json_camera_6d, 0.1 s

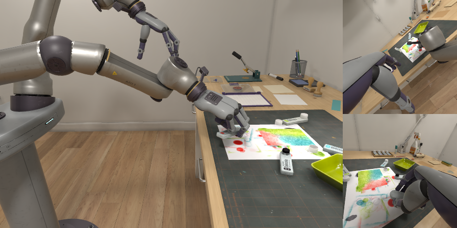R 192 46 687, 46 74 50, 63 13 -77, 21, tips 16 31 136, 24 69 138, 6 68 138, -11 28 70. L -50 -207 820, 3 92 39, -98 -4 18, 106, tips 17 12 136, 28 -115 137, 5 -116 138, -18 -116 134. Camera 1130, -3 -92 -39
{"right": {"position": [0.192, 0.046, 0.687], "rotation": [0.629, -0.664, 0.404, 0.628, 0.127, -0.768], "gripper": 0.021, "thumb": [0.016, 0.031, 0.136], "index": [0.024, 0.069, 0.138], "middle": [0.006, 0.068, 0.138], "ring": [-0.011, 0.028, 0.070]}, "left": {"position": [-0.050, -0.207, 0.820], "rotation": [-0.184, 0.388, -0.903, -0.982, -0.042, 0.182], "gripper": 0.106, "thumb": [0.017, 0.012, 0.136], "index": [0.028, -0.115, 0.137], "middle": [0.005, -0.116, 0.138], "ring": [-0.018, -0.116, 0.134]}}

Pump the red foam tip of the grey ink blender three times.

{"right": {"position": [0.192, 0.043, 0.685], "rotation": [0.628, -0.664, 0.404, 0.628, 0.127, -0.768], "gripper": 0.006, "thumb": [0.019, 0.068, 0.121], "index": [0.022, 0.049, 0.130], "middle": [0.005, 0.049, 0.128], "ring": [-0.011, 0.028, 0.071]}, "left": {"position": [-0.050, -0.207, 0.820], "rotation": [-0.184, 0.388, -0.903, -0.982, -0.042, 0.182], "gripper": 0.106, "thumb": [0.017, 0.012, 0.136], "index": [0.028, -0.115, 0.137], "middle": [0.005, -0.116, 0.138], "ring": [-0.018, -0.116, 0.134]}}
